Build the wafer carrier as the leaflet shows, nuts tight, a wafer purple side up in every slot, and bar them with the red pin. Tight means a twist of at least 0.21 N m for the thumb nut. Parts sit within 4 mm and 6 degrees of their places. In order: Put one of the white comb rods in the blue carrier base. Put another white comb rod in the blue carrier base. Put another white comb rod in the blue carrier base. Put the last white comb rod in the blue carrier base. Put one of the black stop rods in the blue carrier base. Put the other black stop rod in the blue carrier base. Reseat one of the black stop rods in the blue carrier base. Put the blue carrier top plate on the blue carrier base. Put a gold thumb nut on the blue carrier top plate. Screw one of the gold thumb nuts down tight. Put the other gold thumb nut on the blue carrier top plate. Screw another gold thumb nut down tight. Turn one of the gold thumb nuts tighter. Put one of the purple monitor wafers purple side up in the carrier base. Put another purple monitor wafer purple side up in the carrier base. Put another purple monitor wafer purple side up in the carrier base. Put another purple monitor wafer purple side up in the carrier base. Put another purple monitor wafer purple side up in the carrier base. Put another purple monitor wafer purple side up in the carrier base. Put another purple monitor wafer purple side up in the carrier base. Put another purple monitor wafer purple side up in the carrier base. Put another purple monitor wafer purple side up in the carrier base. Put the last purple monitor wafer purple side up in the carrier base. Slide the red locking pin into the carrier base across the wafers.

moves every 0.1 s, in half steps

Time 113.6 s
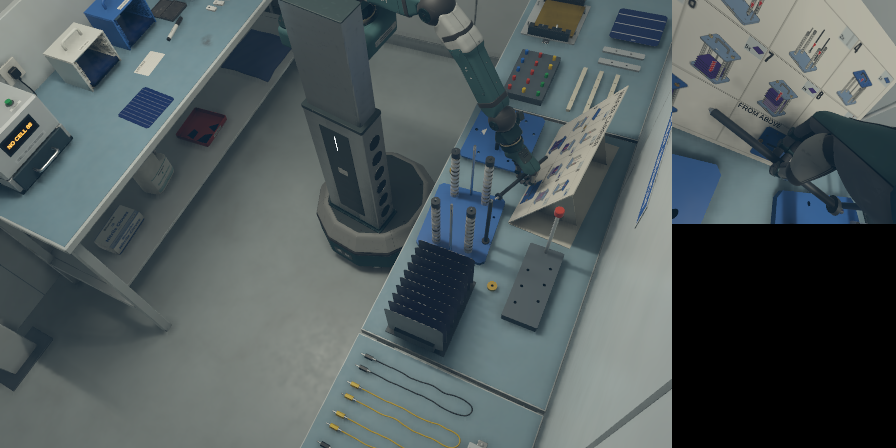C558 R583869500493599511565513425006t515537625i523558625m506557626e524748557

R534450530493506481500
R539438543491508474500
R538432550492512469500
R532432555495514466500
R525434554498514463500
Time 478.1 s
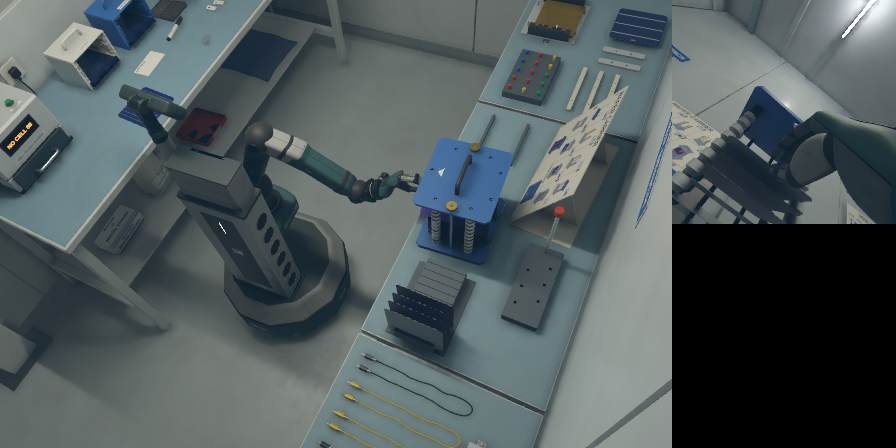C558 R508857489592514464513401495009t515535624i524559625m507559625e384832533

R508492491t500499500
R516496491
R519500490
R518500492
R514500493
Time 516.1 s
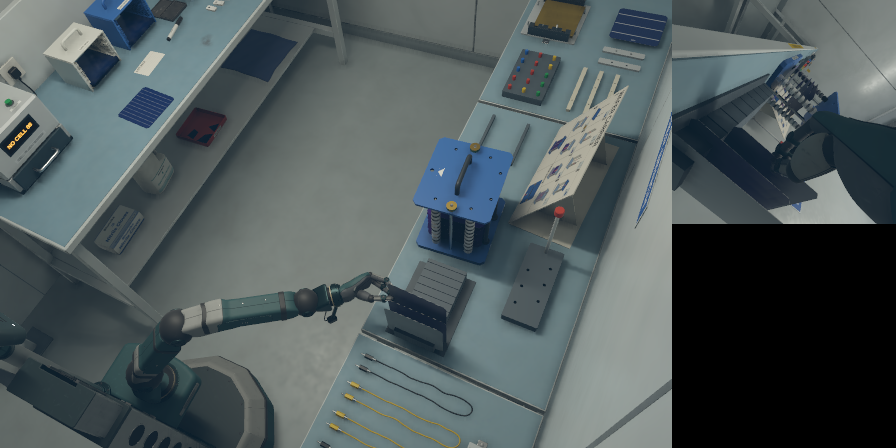C558 R477859405590500456544500590000t515541624i523551626m507551625e333846384

R424480529499494499500
R406490534500492500500
R396492539501490501500
R396494539501490501500
R400494537499490501500
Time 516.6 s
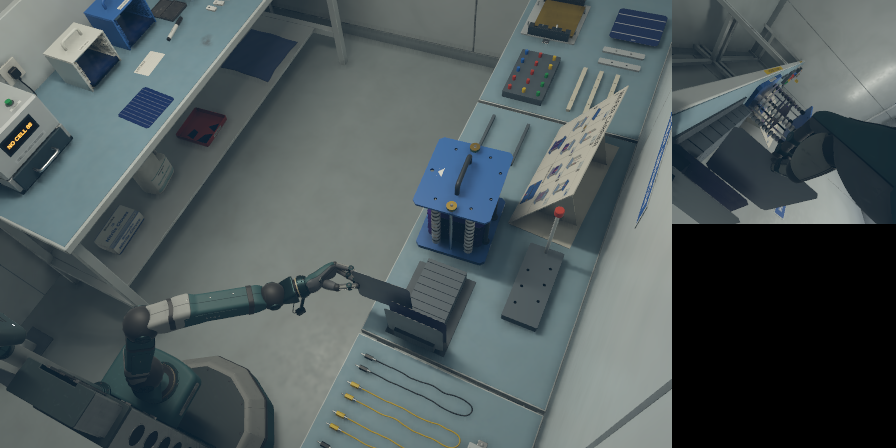C558 R453856415593500464536500593000t515541624i523551626m507551625e313834383

R404496533500490500500
R419496522503492500500
R435498507508496499500
R443496474524500497500
R443494444538506493500
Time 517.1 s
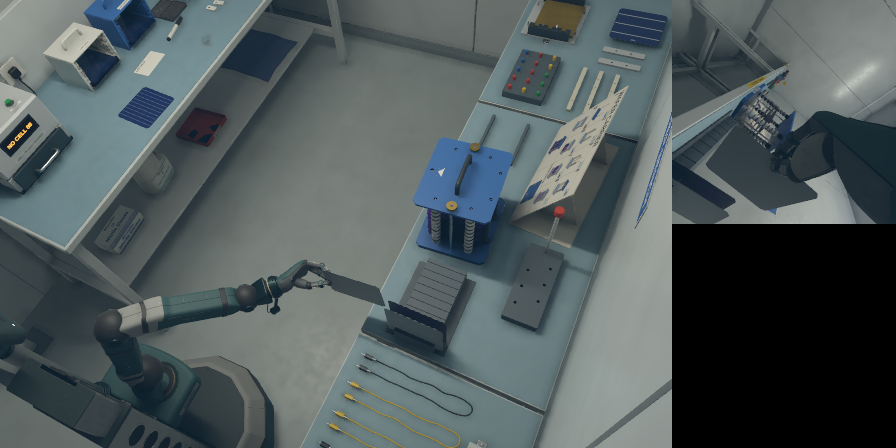C558 R433855415595501467533488594000t515541624i523551626m508551625e296829380

R443490420548508491500
R445490408550510491500
R449490401552510490500
R453490397552510487500
R455490394550510486500
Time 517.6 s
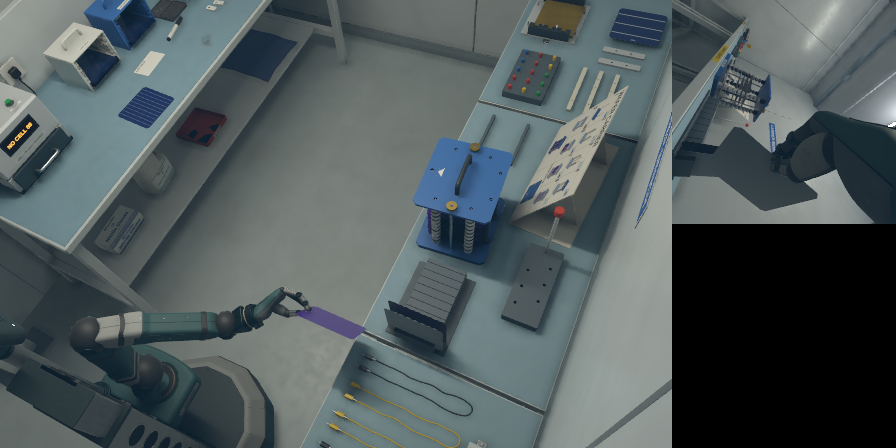C558 R419853392592508463535446576000t515541624i523551626m508551625e281827375

R457488392549510484500
R458488391547510483500
R458488391546508482500
R459488389544508480500
R459488389543508479500
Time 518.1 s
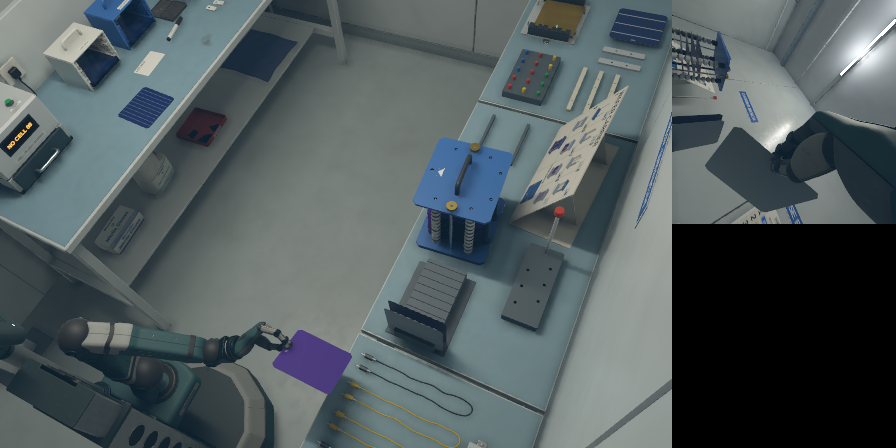C558 R408850366591509460528415545000t515541624i523551626m508551625e272827374

R459486386541508478500
R459486386538506475500
R458488388538506472500
R459488389535504472500
R459488392531504471500
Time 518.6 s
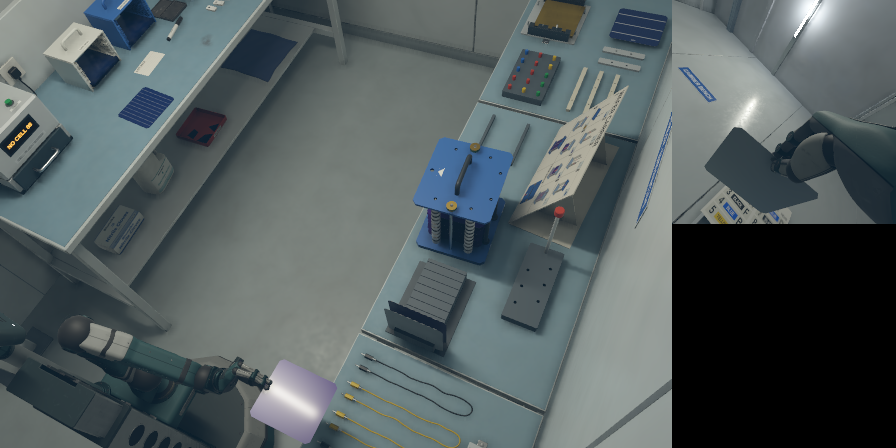C558 R397846340591502460508401514000t515541624i523551626m508551625e272827376

R461490399525504472500
R470492422519504479500
R481496446511502488500t503521491i498490496
R490496469504502493500
hold
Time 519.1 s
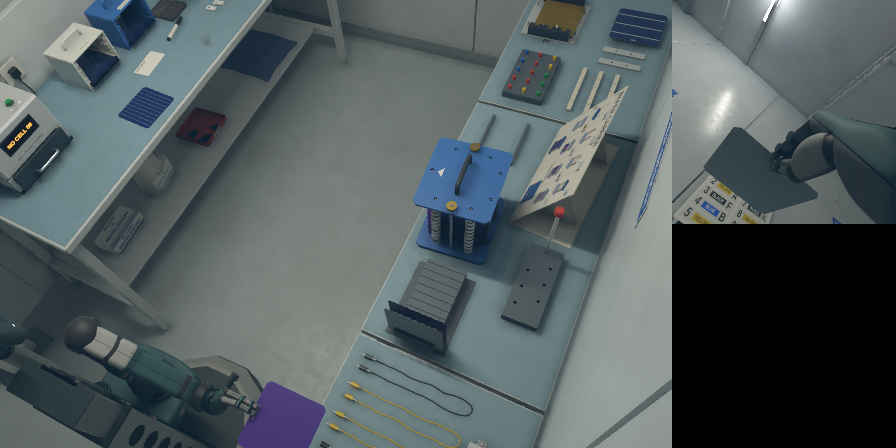C558 R391845327591494458494400503000t516541624i524551626m508551625e277827375

R498500493500502500500
hold
hold
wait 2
B501500500
B505500500
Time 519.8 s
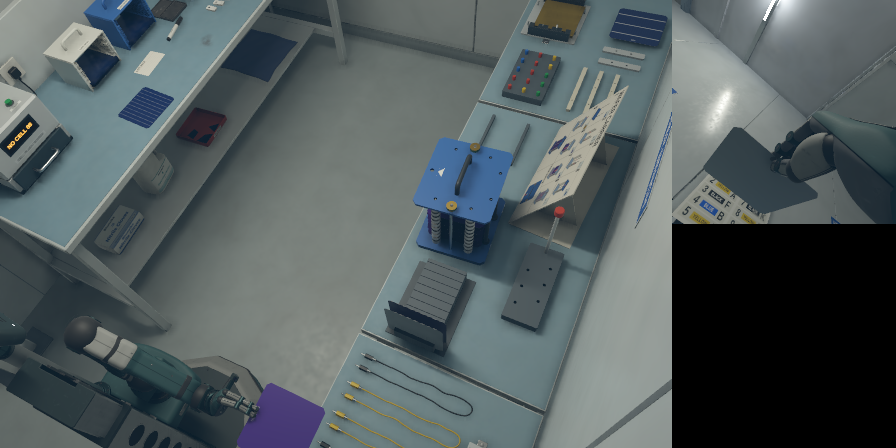C558 R391845326590494458495400503000t516541624i524551626m508551625e277827376

B512500500
B519500500
B525500501
B531500501
B537500501
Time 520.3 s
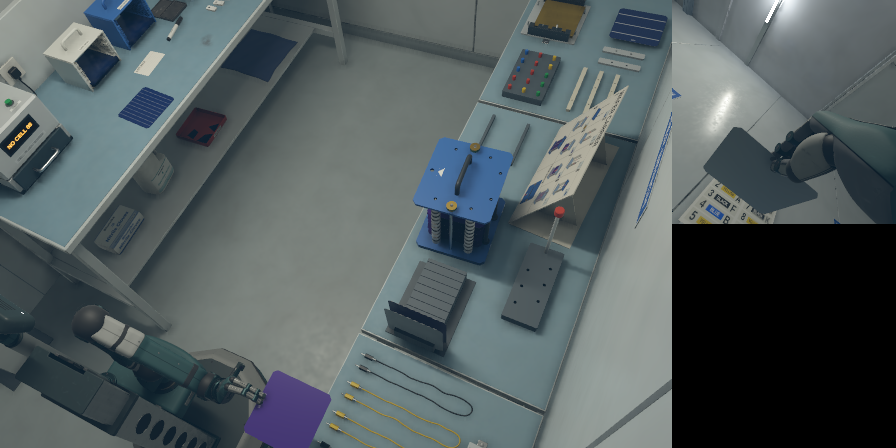C558 R395845336590494458495400503000t516541624i524551626m508551625e281827385

B543500501
B548500501
B553500501
B557500501
B562500502
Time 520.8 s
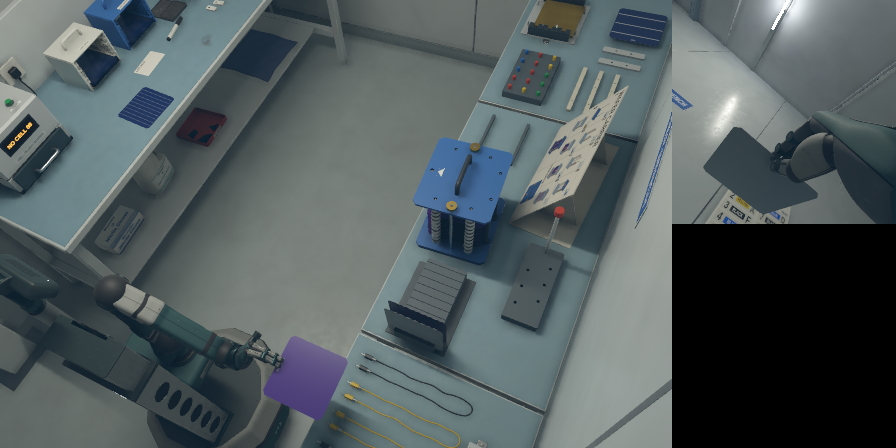C558 R405845356591494458495400503000t516541624i524551626m508551625e292827408

B566500502
B569500502
B571500502
B573500502
B576500502
